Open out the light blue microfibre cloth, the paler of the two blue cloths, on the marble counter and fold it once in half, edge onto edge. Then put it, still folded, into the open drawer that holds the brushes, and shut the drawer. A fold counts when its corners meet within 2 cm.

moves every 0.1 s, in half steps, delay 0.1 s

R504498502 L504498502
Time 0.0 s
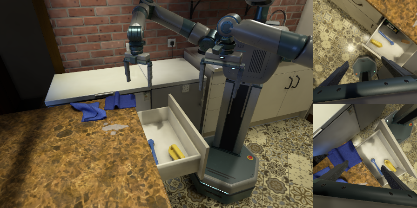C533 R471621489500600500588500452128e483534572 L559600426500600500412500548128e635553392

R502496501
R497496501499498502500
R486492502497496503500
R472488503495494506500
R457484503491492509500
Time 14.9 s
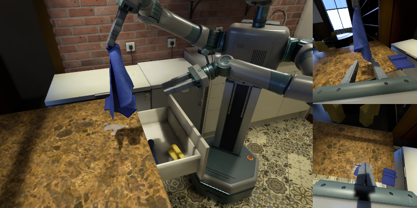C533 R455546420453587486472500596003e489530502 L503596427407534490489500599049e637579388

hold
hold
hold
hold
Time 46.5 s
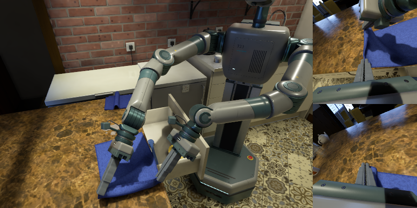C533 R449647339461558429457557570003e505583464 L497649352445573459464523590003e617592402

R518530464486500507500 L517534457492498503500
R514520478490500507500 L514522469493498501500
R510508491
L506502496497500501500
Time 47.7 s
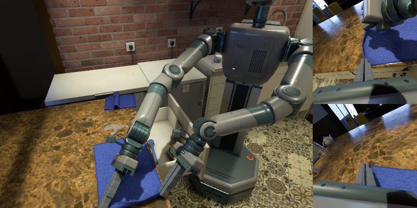C533 R450652333459552425455559567003e514594458 L499654346444570456463527589003e617595402

hold
L503496503
hold
hold
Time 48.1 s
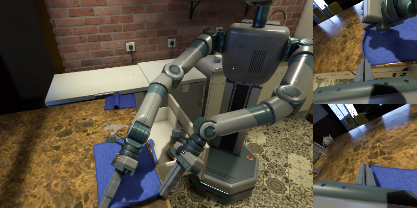C533 R450652333459552425455559567003e514594458 L499654346444570456463526589003e617595402

R504488515501500498500 L501490512
R501480527504500495500 L499480522502500501500
R495464546509498489500 L493462541504502502500e498494499
R491450564515498485500 L487446560505502502500
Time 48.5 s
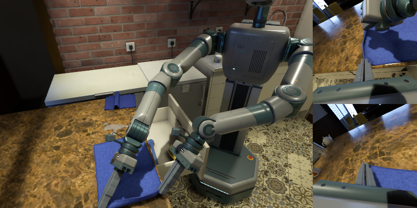C533 R449650335459555427456559568003e510590461 L498652348444571457463526589003e618594402

R485438577520496480500 L480432574508504501500
R486434586521494479500 L477426582508504501500
R483438591521494477500 L474430587508504501500
R483444593521492477500 L474442592507502503500
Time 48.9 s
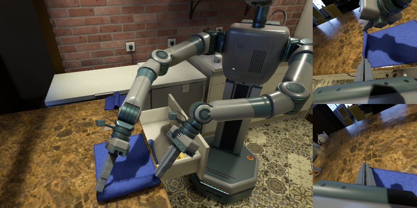C533 R445641347467566432461556573003e497578472 L494641360442572461465522591003e617589401

R479454596519492478500 L472452597
R478464599514492478500e452476564 L470464601
R475476605512494479500e451482570 L468474606
R472482608511494481500e455486567 L467482608497500501500
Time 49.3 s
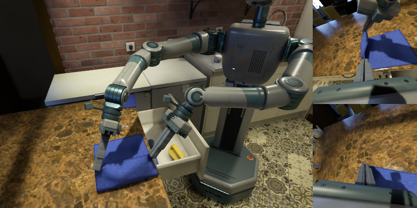C533 R441635362478575438465554577003e488572484 L489635376441572462465519592003e614586403

R471492610511494481500 L468492611
R472500608511494481500 L468500606
R472510601510494483500 L470510601497500501500
R475520594507494484500 L472520593
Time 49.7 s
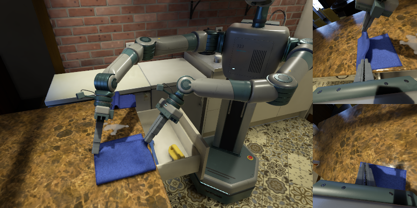C533 R436635380488580442468553579003e481572496 L483634393441571461465520591003e608585409

R476532588507496485500 L473532589497500503500e463534545
R476542583506496487500 L474542583e461540548
R478548578504496486500 L477548577e463542549
R481550572503496488500 L478550573497500503500e465536548
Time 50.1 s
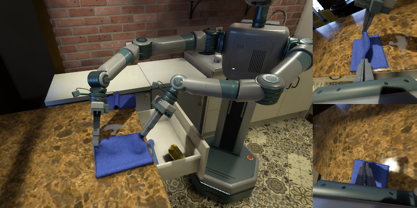C533 R431641393496583444470553580003e477576505 L479641407441570461465521591003e602591416

R483548563502498490500 L483548563
R487542553503498493500 L487544553
R490538542502500495500 L490540542500500500500
R493534534502500495500 L493536534
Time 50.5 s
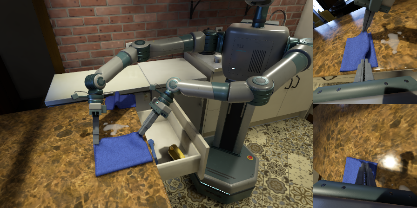C533 R429649402501584445472553580003e475580510 L475649417440569460464522591003e599595421

R495528526 L495530526
R497520521 L497520521
hold
hold
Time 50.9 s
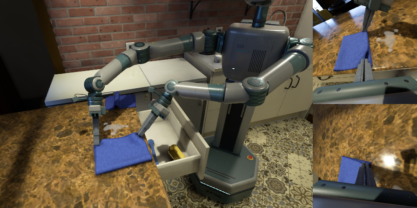C533 R427654406502584446473553580003e475583512 L474653420440569460464522591003e597597424

hold
hold
hold
hold
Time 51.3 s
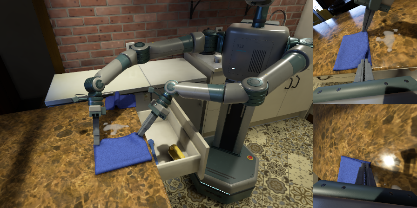C533 R427654406502584446473553580003e475583512 L474653420440569460464522591003e597597424

L503498499
R502496501
L503498499
hold
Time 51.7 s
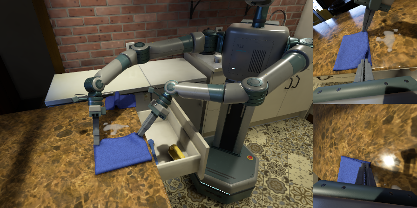C533 R427654406502584446473553580003e475583512 L474653420440569460464522591003e597597424

hold
hold
R503496497 L502496505
R502494495500500500517 L501494507500500500518
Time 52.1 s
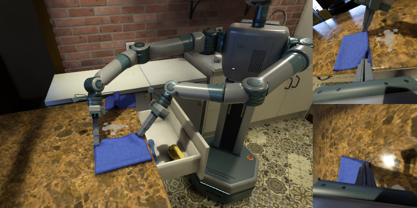C533 R427654406502584446473553580003e475583511 L474653420440569460464522591003e597597424

R502492495 L502492505
R502488496500500500512 L503488503500500500522
R503478503 L506482505
R502472510500500500504 L512472508499500502505
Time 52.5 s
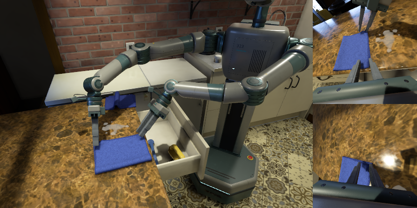C533 R427653405502584446473553580032e476583510 L474652421440569460465522591033e597597425

R502462514e497478503 L517464510
R502460514502500501506e499476502 L517458510502500501505
R505458509505500504500 L512458503510502498500
R506462505511500509500 L505466494520502496500
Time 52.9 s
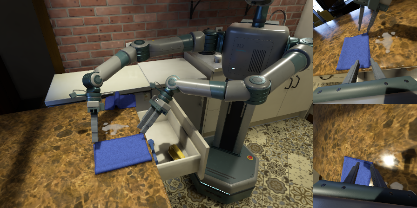C533 R427647407502584446473552581042e475578512 L476646422440570461465521591043e598594422

R509474500519502515500 L495480482531506494500
R509486495529504519500 L487490475537506495500
R509496491533504524500 L485496474535506496500
R509500489535504524500 L487498479528506497500
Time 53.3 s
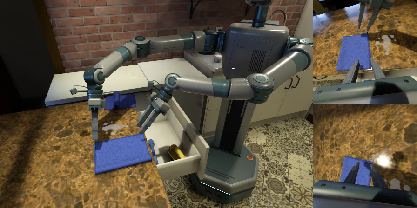C533 R427644406495589455470541586042e475574510 L475644419442577474467507594043e598592421

R509502489534504526500 L492498488518504499500
R509500489534504526500
R509500489534504526500
R509498489534504526500
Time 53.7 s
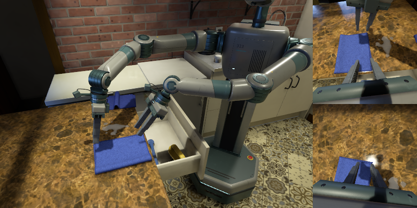C533 R428645404480595476467517593042e482569495 L473644417442580483469498595043e598592422

R507498490530504522500 L504498502500500500500
R508498492523504517500
hold
hold
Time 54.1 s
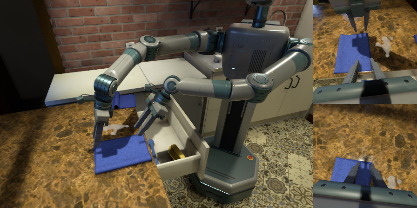C533 R429646402470595490468500595042e488569485 L473645417442580483469498595043e597592422

hold
hold
hold
hold
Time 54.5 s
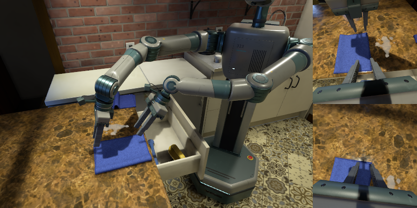C533 R429646402469595491469499595042e488569484 L473645417442580483469498595043e597592422

R504496502
R504498502499500502500 L503498503500500500487
R503508503498500504500 L502504514502500501500
R503520503499500506500e503508497 L498512530505502502460
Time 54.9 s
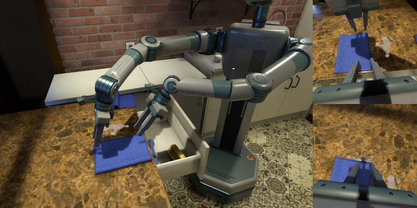C533 R429646402469595491469499595042e488569484 L473645417442580483469498595030e597592422

R504530506499500508500 L493526550508504506471e495534515
R505532504499500508500 L490538561510504507500
R505534504 L494544552
R503528503498500504500 L497538531
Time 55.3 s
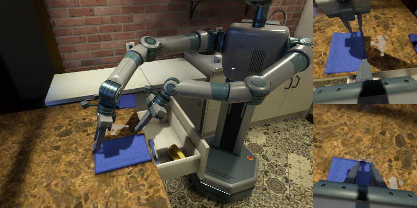C533 R429651402465593490469499595042e487570486 L471650425440579488471492595000e597597424

R503524503 L502530514
R503518503e507516490 L504524506
R503510503e508508486
R504504502e508510488
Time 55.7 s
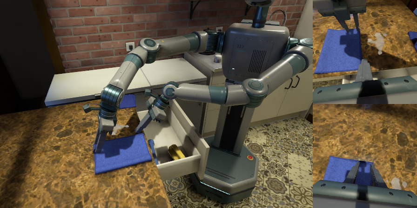C533 R429655402464593490469499595042e487572486 L471655427440579489471492595000e597600425

Re508508488
hold
hold
hold
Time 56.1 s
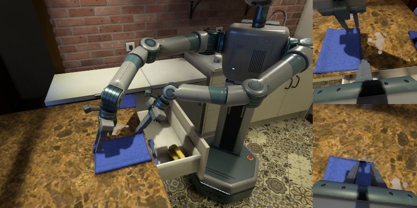C533 R429655402464593490469499595042e487571485 L471655427439579489471492595000e597600425

L503500499
R504498502 L503502499
R500498500500498500500
R499498497500496500500 L504502500
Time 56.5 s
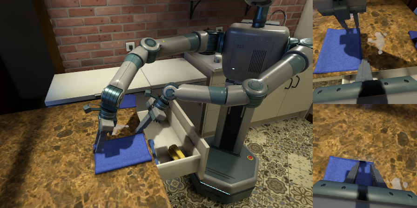C533 R429655402464593489469499595042e487572485 L471655427439579489471492595000e597600425

R496498494500492500500
R493498490500490500500
R493498490499490502500
R495498491499492502500
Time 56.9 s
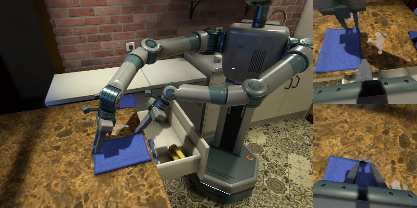C533 R427655401465593488464499593042e488573484 L471655427439579489472492596000e597600425

R498498495
R499498497
hold
hold
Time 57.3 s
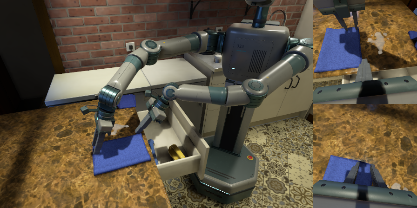C533 R427655400465593487462499593042e488573484 L471655427439579489472492596000e597600425

R502498501500500500500
hold
hold
hold
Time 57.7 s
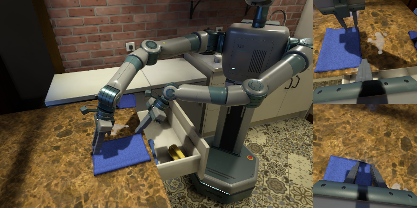C533 R427655400465593487462499593042e488574483 L471655427439579489472492596000e597600425

L504488500
L504474495
L508458473498498499500
L511452450495496498500
